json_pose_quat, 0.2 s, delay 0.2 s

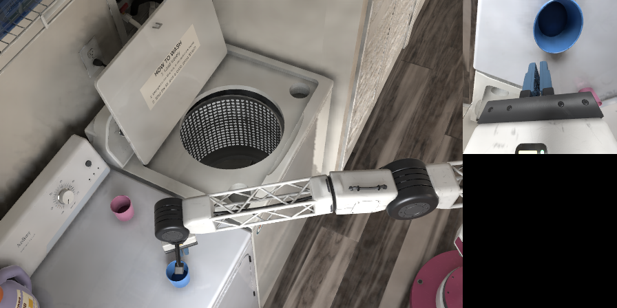R 242 1149 98, 0 0 -100, 0 100 0, 6. Camera -420 1085 1497, 55 -10 -83, -29 -95 -8
{"arm": {"position": [0.242, 1.149, 0.098], "rotation": [0.001, 0.000, 1.000, 0.000], "gripper": 0.006}}

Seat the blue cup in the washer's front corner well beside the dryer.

{"arm": {"position": [0.217, 1.166, 0.097], "gripper": 0.008}}
